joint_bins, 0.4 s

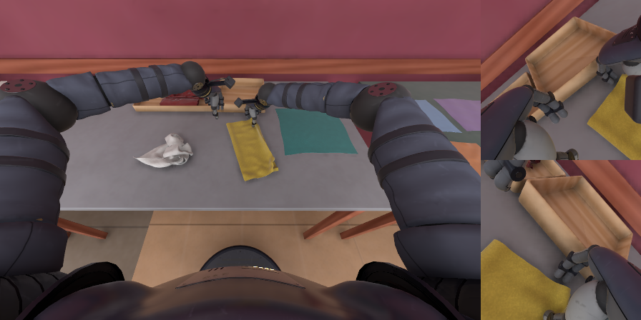R joints 91 12 -117 59 79 -37 44, 718 -51 15, 0 1 -100, 96 28 1, 46, tips 15 16 124, 24 77 125, 6 77 125, -10 40 66, -22 40 59. L joints 94 28 -101 81 68 -54 56, 672 91 101, -1 -7 -100, -99 14 0, 45, tips 15 -17 124, 24 -77 126, 7 -77 125, -10 -40 66, -22 -39 60. Torso joints 621. Base. Head 0 54. Camera 122 0 522, 58 0 -81, 0 -100 0

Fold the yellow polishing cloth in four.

130 131 127 135 124 128 134 87 128 133 128 128 121 128 128 122 128 128 128 128 128 128 128 128 128 128 128 128 128 128 119 128 128 128 128 128 128 128 128 128 128 128 128 128 128 128 128 128 128 128 128 128
